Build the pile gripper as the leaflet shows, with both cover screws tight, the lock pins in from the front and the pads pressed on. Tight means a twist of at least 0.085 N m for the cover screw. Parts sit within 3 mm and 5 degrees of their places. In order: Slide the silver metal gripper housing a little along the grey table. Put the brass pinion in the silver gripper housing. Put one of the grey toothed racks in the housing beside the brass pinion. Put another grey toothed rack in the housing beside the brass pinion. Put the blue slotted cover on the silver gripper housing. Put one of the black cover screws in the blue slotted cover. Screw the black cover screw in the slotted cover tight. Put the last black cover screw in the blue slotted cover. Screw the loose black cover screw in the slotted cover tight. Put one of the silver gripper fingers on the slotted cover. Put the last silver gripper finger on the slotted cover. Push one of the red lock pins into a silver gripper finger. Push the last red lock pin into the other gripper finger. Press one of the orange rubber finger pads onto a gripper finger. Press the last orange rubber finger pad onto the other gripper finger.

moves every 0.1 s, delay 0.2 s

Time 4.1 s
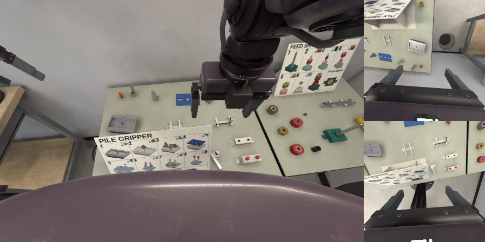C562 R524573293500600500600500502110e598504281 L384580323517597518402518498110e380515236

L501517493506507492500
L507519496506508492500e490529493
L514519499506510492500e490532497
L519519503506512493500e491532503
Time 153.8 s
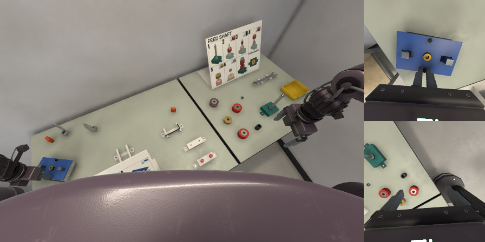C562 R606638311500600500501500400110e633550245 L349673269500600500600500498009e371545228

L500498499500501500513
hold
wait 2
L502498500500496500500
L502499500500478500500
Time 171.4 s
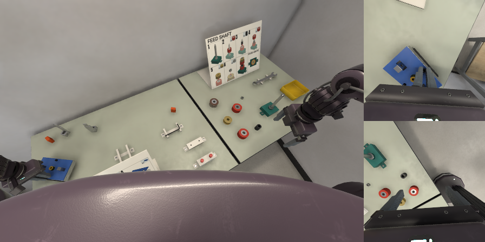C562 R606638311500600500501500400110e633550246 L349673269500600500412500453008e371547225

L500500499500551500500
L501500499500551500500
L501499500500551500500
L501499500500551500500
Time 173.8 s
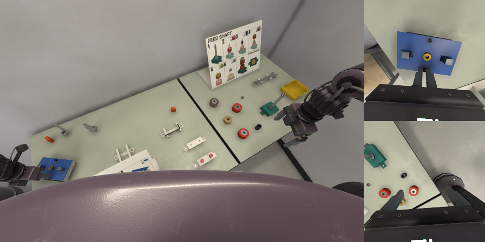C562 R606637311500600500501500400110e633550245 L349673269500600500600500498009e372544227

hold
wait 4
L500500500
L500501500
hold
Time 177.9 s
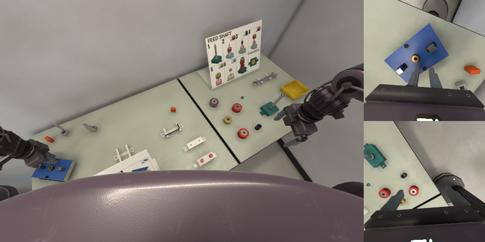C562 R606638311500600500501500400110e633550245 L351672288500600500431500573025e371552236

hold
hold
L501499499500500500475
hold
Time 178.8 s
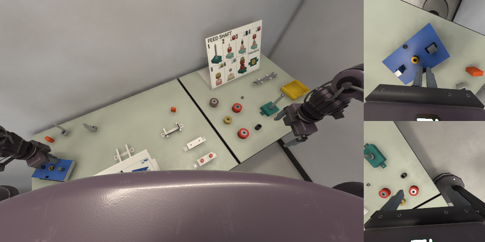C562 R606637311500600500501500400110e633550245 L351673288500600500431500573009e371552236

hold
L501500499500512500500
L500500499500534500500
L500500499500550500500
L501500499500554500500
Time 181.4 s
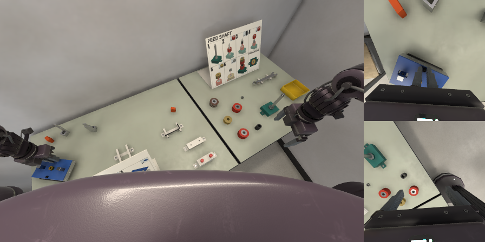C562 R606638311500600500501500400110e633550245 L351673288500600500596500526022e371552237

hold
L501493499
L502486500500498500506
L505484506500491500500
L510484514500482500500
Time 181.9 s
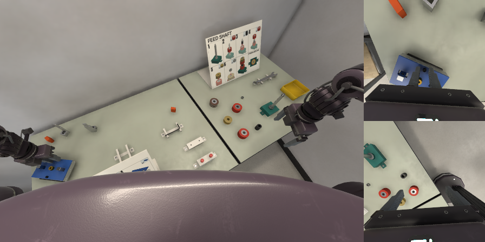C562 R606637311500600500501500400110e633550245 L351671288500600500596500527022e371551235

L517482523500473500500
L524480531500467500500
L526480537500464500500
L526482540500464500500
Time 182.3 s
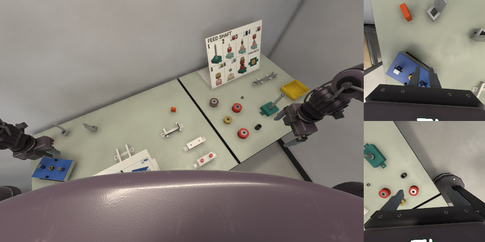C562 R606637311500600500501500400110e633550245 L356664296500600500583500556022e371552237

L524484539500464500500
L523486536500464500500e504510528
L522489534500465500500e506509530
L520490534500467500500e508510531
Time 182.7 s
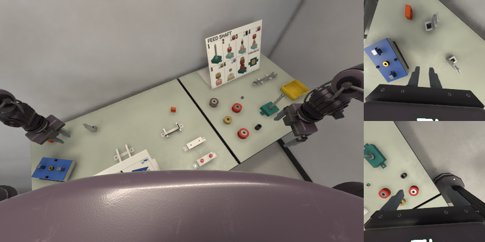C562 R606638311500600500501500400110e633550245 L367656313500600500542500591028e372557247

L518496527500473500500e509513528
L514499521500479500500e508510522
L509504511500485500500
L504504506500491500500
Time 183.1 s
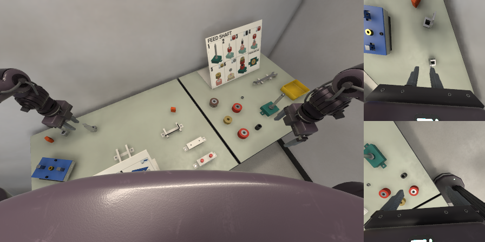C562 R606638310500600500501500400110e633551245 L375654327500600500498500600028e375562258

L502503501500496500500
hold
hold
hold
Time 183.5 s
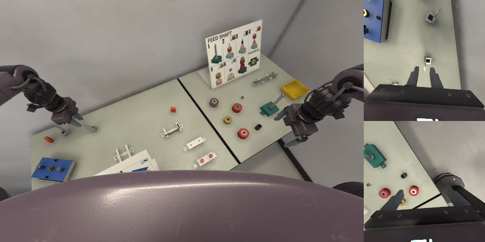C562 R606637310500600500501500400110e633550244 L377655330500600500486500599028e376562260

L500503500
L501507500500501500500
L503509499
L503512499500501500500
L503520499
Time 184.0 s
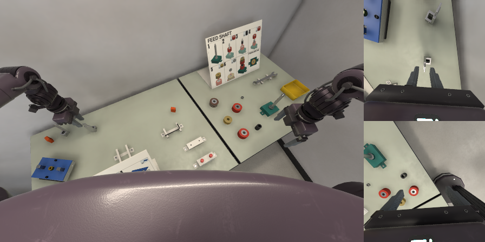C562 R606637310500600500501500400110e633550245 L377657330500600500487500599028e376563261

L503526499
L502523499
L501517499
L500508499
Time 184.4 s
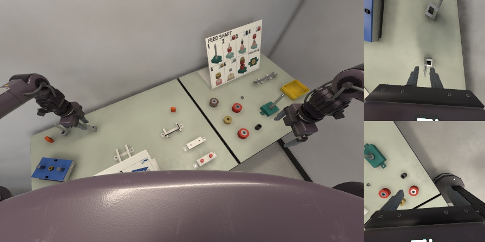C562 R606637310500600500501500400110e633550245 L378666330500600499487501599028e378567263

hold
hold
L500499499501500500472
hold
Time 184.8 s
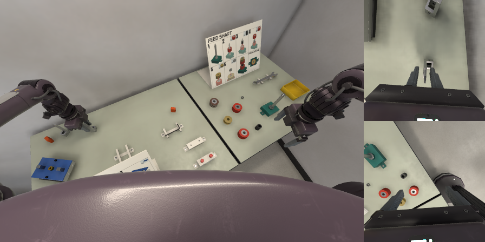C562 R606637310500600500501500400110e633550244 L378670330500600500487500599028e378568263

hold
hold
hold
hold
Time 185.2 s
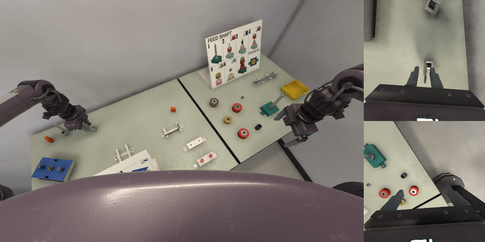C562 R606637310500600500501500400110e633550245 L378670330500600500487500599020e378568263

hold
hold
L500498499
L500494499
L500488499
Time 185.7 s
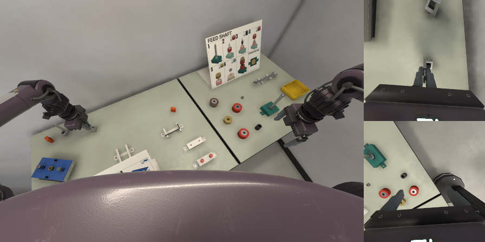C562 R606637310500600500501500400110e633550245 L378670330500600500487500599007e378568263

L500481499
L500476500
L500479500
L499485500
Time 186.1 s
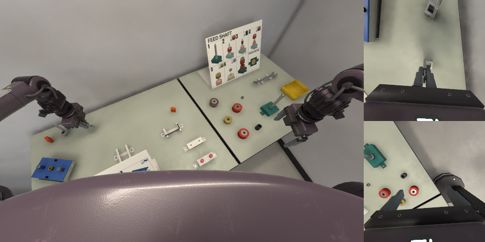C562 R606637310500600500501500400110e633550244 L378662330500600501487499599007e377565261

L499492499
L500496499
hold
hold
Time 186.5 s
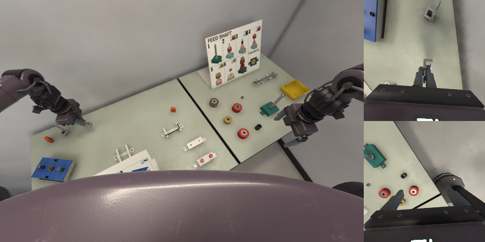C562 R606637310500600500501500400110e633550245 L378658330500600500487500599007e376564261

L496498492500495500500
L490496483500489500500
L481492471500480500500
L473489461500472500500
L469488455500467500500
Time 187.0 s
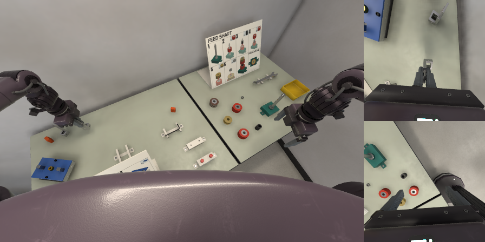C562 R606637310500600500501500400110e633550244 L375657326500600500476500597007e374561254

L468490453500465500500
L467492452500465500500
L466492452500465499500
L466492453500465499500
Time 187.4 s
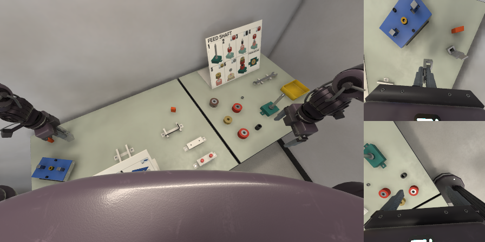C562 R606637311500600500501500400110e633550245 L361653307500600500432499573007e371552238

L468493454499467500500
L472496461499472500500
L478500470500478500500e502494485
L486504481500485501500
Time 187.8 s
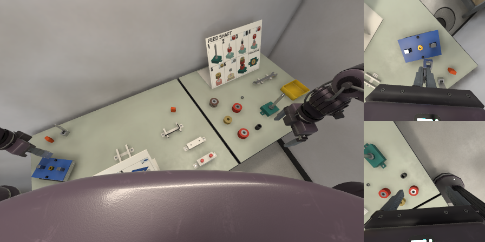C562 R606637311500600500501500400110e633550245 L347650287500600500405500530007e372543227

L493505490500491501500
L498503495
L500500498500499500500
hold
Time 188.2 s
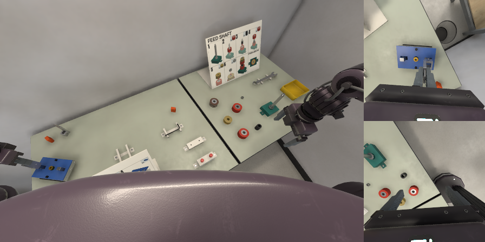C562 R606637311500600500501500400110e633550245 L341652280500600500400500510007e372543225

hold
L500501499501500500500
L499504499
L500504499
L501503499
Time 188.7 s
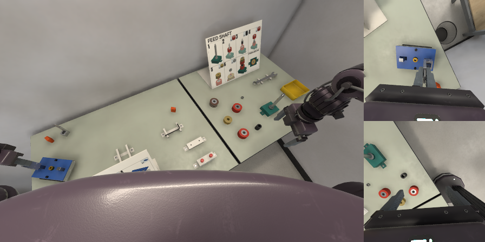C562 R606637311500600500501500400110e633550245 L341653280500600500400500509007e372543225

L501502499
L501503499
L501503499
L501504499
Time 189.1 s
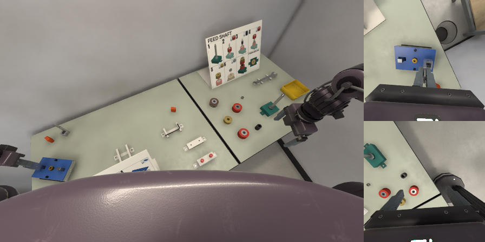C562 R606637311500600500501500400110e633550245 L341655280500600500400500510007e372543225

L500505500
hold
hold
L500501499
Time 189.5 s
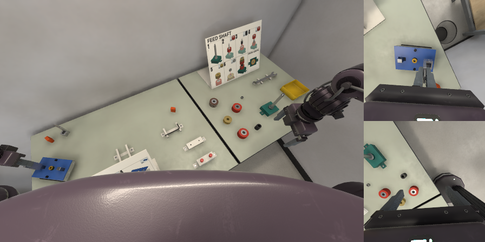C562 R606638311500600500501500400110e632550246 L340655280499600501400499509007e371543226

L500498499
L501498500
L503498501
hold
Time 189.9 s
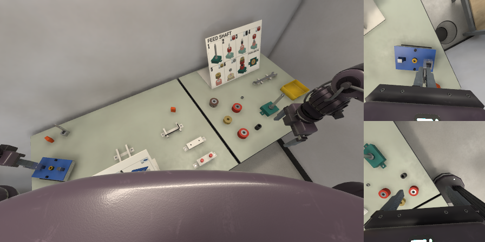C562 R606637311500600500501500400110e633550245 L341654280500600500400500510007e372543225

L502499499
L501501499
L500503499
L500503499
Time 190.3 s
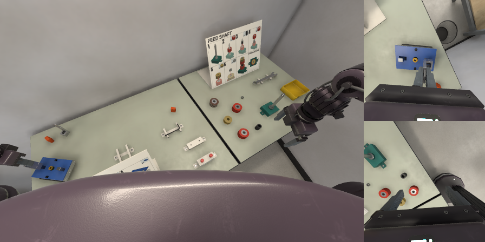C562 R606637311500600500501500400110e633550245 L341654280500600501400500510007e372543226

L501502499
L501501499
hold
hold
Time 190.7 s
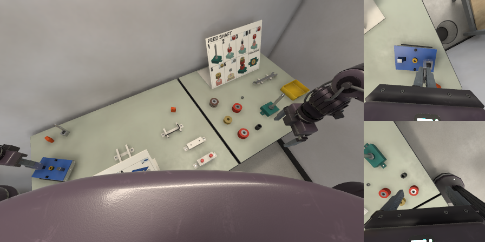C562 R606637311500600500501500400110e633550245 L341656280500600500400500510007e372544226

hold
L501502500
L501505500
L500507499
L500507499
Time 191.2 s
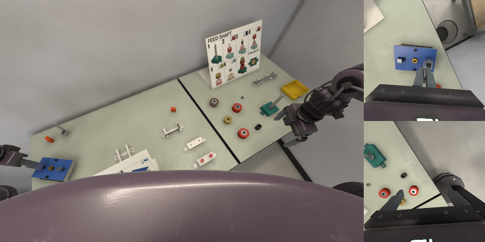C562 R606637311500600500501500400110e633550245 L341657280500600500400500510007e372544227

L501505499
L501504499
hold
L501501499
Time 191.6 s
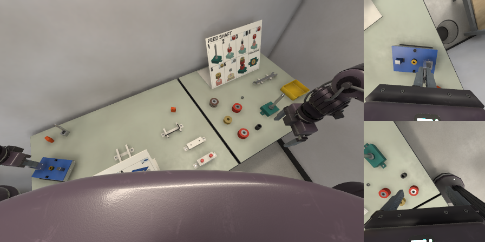C562 R606637311500600500501500400110e633550245 L341660280500600500400500510007e371545228

hold
hold
L501501499500501499518
hold
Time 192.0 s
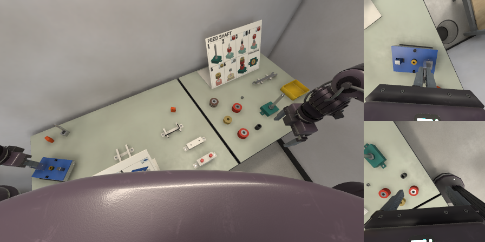C562 R606638311500600500501500400110e633550245 L341660280500600500400500509007e371545228

hold
hold
hold
hold
hold
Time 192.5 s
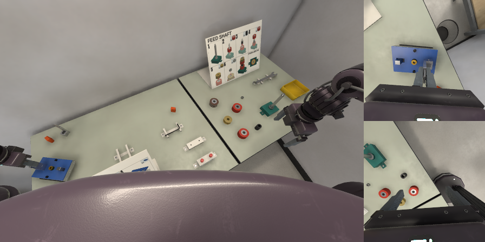C562 R606638311500600500501500400110e633550245 L341660280500600500401500510007e371545228

hold
hold
hold
L500495499
L500489499
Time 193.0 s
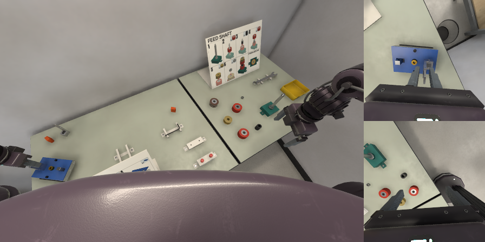C562 R606637311500600500501500400110e633550245 L341661280501600500401501510025e371545228

L500484499
L501481500
L501478501
L501477502500501500503
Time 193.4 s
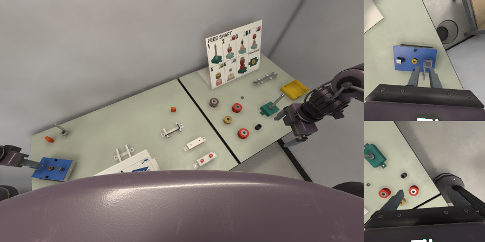C562 R606637311500600500501500400110e633550245 L341656280500600500401500510025e372543226

L501483511501511500500
L500490521500522500500
L500496531500532500500
L500500539500538501500
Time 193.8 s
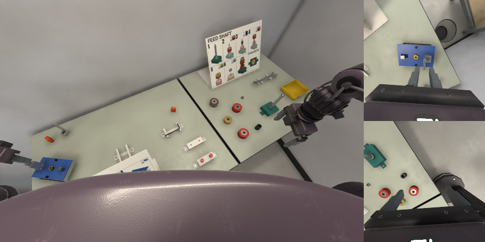C562 R606637311500600500501500400110e633550246 L341648284500600501402500522026e371543227

L499502541500541501500
L500502541500542500500
L500502540500541501500
L499504540500541501500
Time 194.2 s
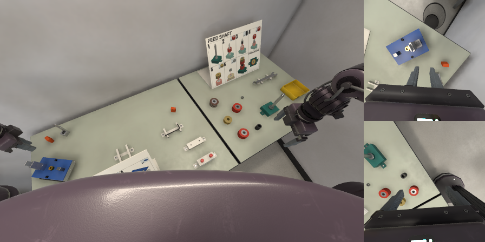C562 R606638311500600500501500400110e633550245 L341648301501600501430500572028e371553241

L499507540500541501500e512519550
L499509540500540501500
L499509534501534501500
L500511524500527501500
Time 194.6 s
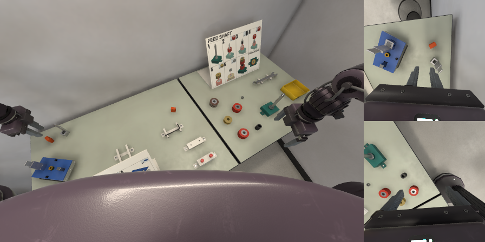C562 R606637311500600500501500400110e633550245 L340651319501600500485500599028e376562261

L500508512500519501500
L501505505501511501500
L500502500501505500500
hold
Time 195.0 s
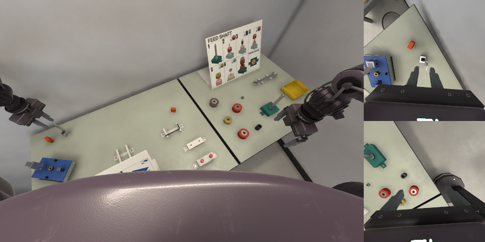C562 R606638310500600500501500400110e633550244 L340655328500600500521500598028e382564271

hold
hold
hold
L502499498
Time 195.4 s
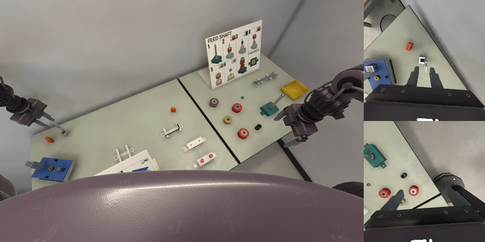C562 R606637310500600500501500400110e633550245 L340655329501600500524500597028e383565273

hold
L502499498
hold
hold
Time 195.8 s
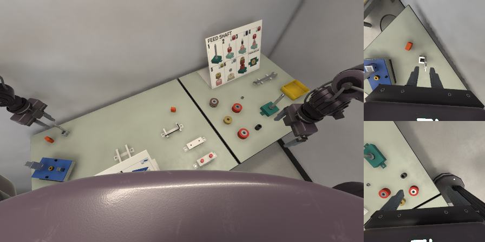C562 R606638310500600500501500400110e633550245 L340655329500600500524500597028e382565272

L501499498
L501500498
L501503499
L502506500500501501500
L502508500500502501500
L503510501500502500500
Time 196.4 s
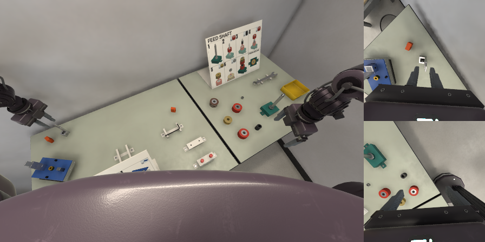C562 R606638310500600500501500400110e633550245 L340657329500600500524500597028e383566273

L503518500
L503525499
L502523498
L503515499
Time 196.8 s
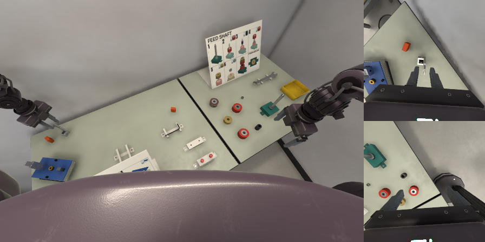C562 R606638310500600500501500400110e633550245 L341664329500600500526500597028e388570279

L502507498
hold
hold
L501498498500500500472
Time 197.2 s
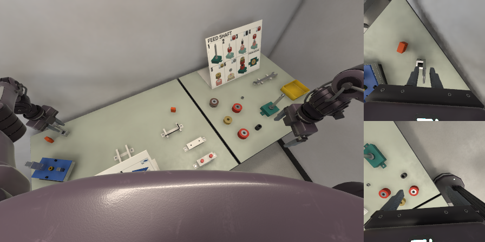C562 R606638310500600500501500400110e633550244 L341670329500600500526500597028e393573283

hold
hold
hold
hold
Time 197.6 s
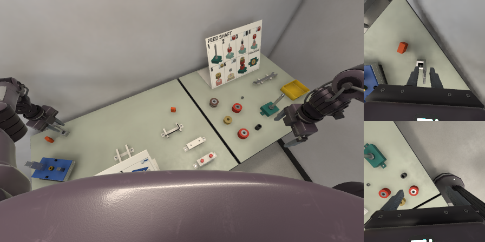C562 R606638310500600500501500400110e633550244 L341670329500600500526500597018e393573283

hold
Le497498498
L502495497
L501489497
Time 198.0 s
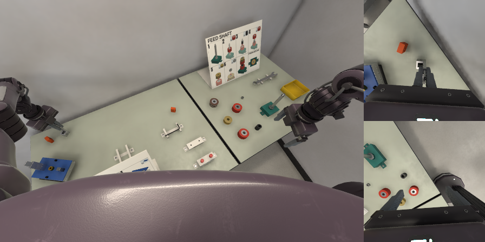C562 R606638310500600500501500400110e633550244 L341670330500600500526500597007e392573283

L501481498
L502475499
L501476499
L501482498
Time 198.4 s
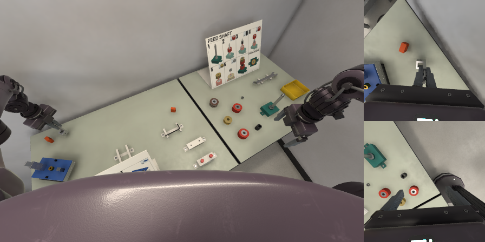C562 R606638310500600500501500400110e633550244 L341663330500600500526500597007e385567276

L501490498
hold
hold
L503498494500495500500
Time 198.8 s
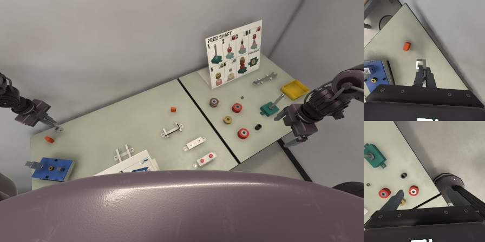C562 R606638310500600500501500400110e633550245 L340658329500600500526500597007e383565274

L506495487500488500500
L509492476500478500500
L511490467501470500500
L513491461501465500500
